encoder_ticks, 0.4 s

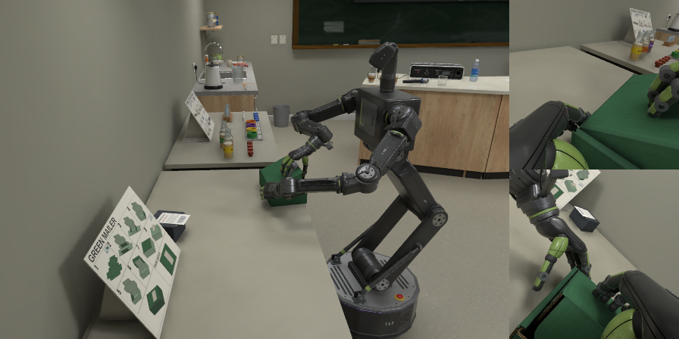R joints 68 14 -88 112 19 -92 85, 455 57 917, 22 4 -98, 96 15 22, 80, tips 15 1 125, 21 96 125, 4 96 125, -13 89 122, -28 90 109. L joints 51 32 -52 58 113 -64 -24, 544 118 855, -41 -58 -70, -78 62 -6, 96, tips 15 12 123, 21 -106 124, 4 -106 125, -12 -107 122, -28 -103 103. Torso joints 423. Base. Camera 909 1637 1610, -16 -91 -38, -98 17 -1
2826,2203,1049,3326,2269,1003,3018,80,15,1,125,21,96,125,4,96,125,-13,89,122,-28,90,109,2629,2410,1456,2712,3328,1318,1778,96,15,12,123,21,-106,124,4,-106,125,-12,-107,122,-28,-103,103,423,0,0,2048

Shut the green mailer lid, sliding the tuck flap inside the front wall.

2821,2200,1050,3322,2287,1000,3014,65,15,6,125,21,89,126,4,89,125,-13,88,122,-28,89,109,2629,2410,1456,2712,3329,1317,1777,96,15,12,123,22,-107,124,4,-106,125,-12,-107,121,-27,-104,102,423,0,0,2048
